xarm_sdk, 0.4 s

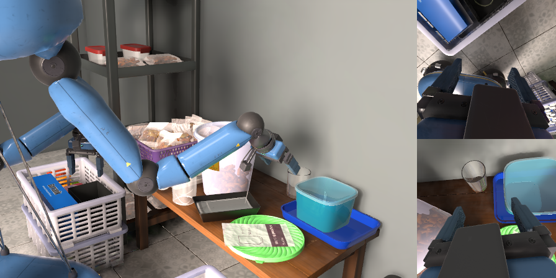R 386 -763 588, 55 -44 -71, -62 -79 0, 94. L 453 -85 478, 0 0 -100, 0 -100 0, 94. Camera -823 -708 1082, 93 14 -33, 15 -99 2
right.set_servo_cartesian([385.9, -762.9, 587.8, 179.7, -45.0, -37.9])
right.set_gripper_position(850)
left.set_servo_cartesian([452.8, -85.2, 478.3, -180.0, 0.0, 0.0])
left.set_gripper_position(850)

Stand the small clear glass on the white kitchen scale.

right.set_servo_cartesian([401.7, -767.0, 580.4, 180.4, -49.5, -37.9])
left.set_servo_cartesian([452.7, -85.1, 477.6, -180.0, 0.0, 0.0])
